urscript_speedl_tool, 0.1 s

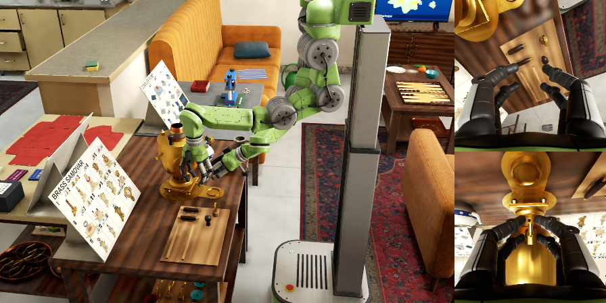R -83 997 1621, -76 61 24, -30 0 -95, 13, tips 19 -14 147, 18 14 147, -18 17 147, -18 -16 147. L -129 920 1445, 0 100 0, 83 0 -56, 38, tips 18 27 147, 18 -27 147, -18 -27 147, -18 27 147. Base. Camera 1111, -1 49 87, 100 2 0

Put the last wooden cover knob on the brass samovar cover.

speedl(in_tool([0.000, 0.000, 0.000, 0.00, 0.00, 0.00]), a=5) # right
rq_move(229) # right
set_thumb([0.000, 0.000, 0.000]) # right
set_index([0.000, 0.000, 0.000]) # right
set_middle([0.000, 0.000, 0.000]) # right
set_ring([0.000, 0.000, 0.000]) # right
speedl(in_tool([0.008, 0.116, 0.181, 0.04, 0.01, -0.14]), a=5) # left
rq_move(179) # left
set_thumb([0.000, 0.000, 0.000]) # left
set_index([0.000, 0.000, 0.000]) # left
set_middle([0.000, 0.000, 0.000]) # left
set_ring([0.000, 0.000, 0.000]) # left
set_base([0.000, 0.000, 0.00])
